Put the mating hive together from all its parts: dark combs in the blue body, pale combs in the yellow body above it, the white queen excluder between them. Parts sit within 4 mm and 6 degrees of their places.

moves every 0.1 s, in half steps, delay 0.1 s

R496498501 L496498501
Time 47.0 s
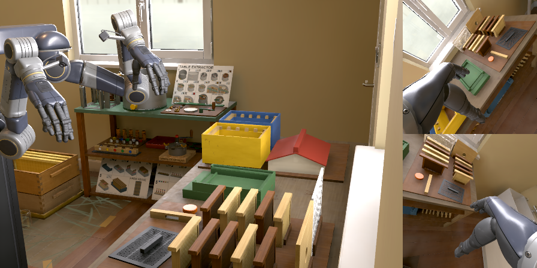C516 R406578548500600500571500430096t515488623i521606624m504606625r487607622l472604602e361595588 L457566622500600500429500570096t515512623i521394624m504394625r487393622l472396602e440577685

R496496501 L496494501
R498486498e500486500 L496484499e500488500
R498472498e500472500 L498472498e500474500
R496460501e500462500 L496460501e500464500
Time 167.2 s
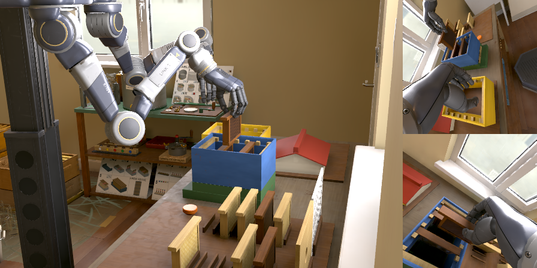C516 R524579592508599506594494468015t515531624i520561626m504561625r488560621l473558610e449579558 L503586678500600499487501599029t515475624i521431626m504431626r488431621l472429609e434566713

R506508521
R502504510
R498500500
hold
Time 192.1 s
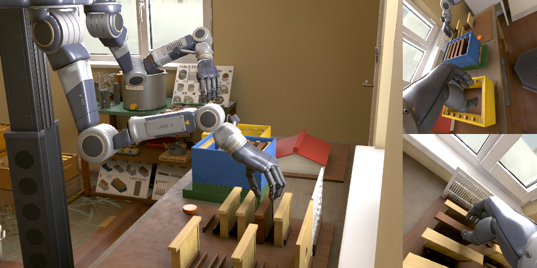C516 R540616526512599500593489466026t515526625i521567626m504567625r488568622l472570610e433586544 L503586678500600499487501599029t515475624i521431626m504431626r488431621l472429609e434566713

R496518499
R496516499
R498514498
R498510500
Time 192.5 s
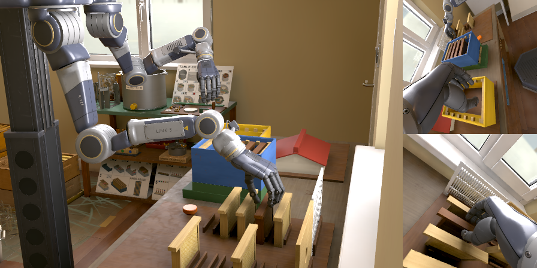C516 R539620526512599500593489466026t515526625i521567626m504567625r488568622l472570610e432586544 L503586678500600499487501599029t515475624i521431626m504431626r488431621l472429609e434566713

R498508500
hold
hold
hold
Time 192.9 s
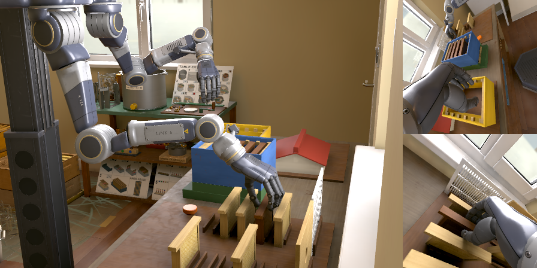C516 R539622526512599499593489466026t515526625i521567626m504567625r488568622l472570610e432586544 L503586678500600499487501599029t515475624i521431626m504431626r488431621l472429609e434566713

Rt500507500i500494500m500495500r500494500l500494500
hold
R500500498i500494500m500495500r500494500l500494500
Rt500501499i500498499m500495500l500494499
Rt500505498i500497499m500499499r500498499l500494500
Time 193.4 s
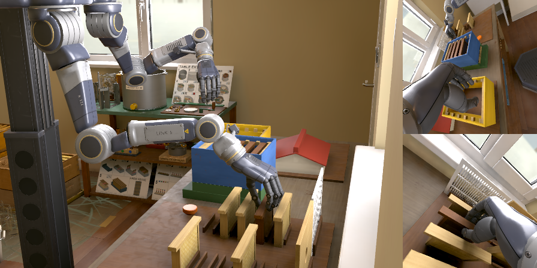C516 R539622526512599499593489466018t515530625i521562626m504562626r488562622l472562609e432586544 L503586678500600499487501599029t515475624i521431626m504431626r488431621l472429609e434566713

Rt500511497i500495498m500499499r500498499
Rt501517495i499493498m500499499r500498499
Rt501518495i499492498m501497499
Ri499491498
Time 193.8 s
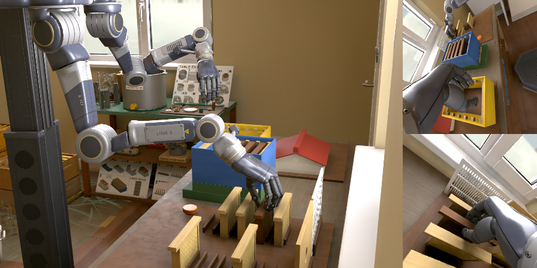C516 R539622526512599500593489466016t515532624i521562626m504563625r487562622l472558610e432586544 L503586678500600499487501599029t515475624i521431626m504431626r488431621l472429609e434566713

Rt501516495m500496498
hold
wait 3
R498482498
R498464498
